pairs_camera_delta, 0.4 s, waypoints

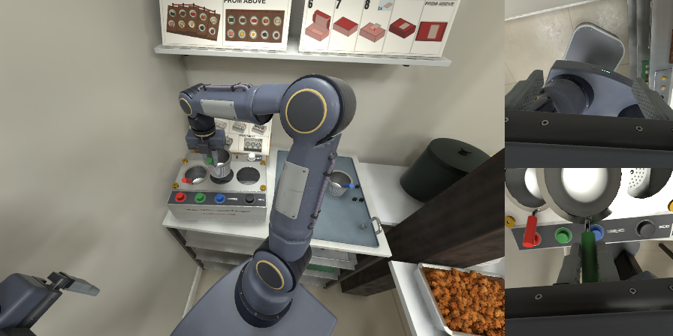R -141 -24 628, 0 66 75, 100 3 -2, 18. L -312 258 283, 0 67 75, 40 -69 61, 110. Base. Head -47 48. Camera 766, 0 -67 -74

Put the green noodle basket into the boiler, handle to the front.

R: position x=+4 y=+37 z=+48 rotation rx=+0.2 ry=+0.1 rz=-0.3 grip=-17 | L: position x=+0 y=+0 z=+0 | base forward=+0 left=+0 turn_left=+0.0
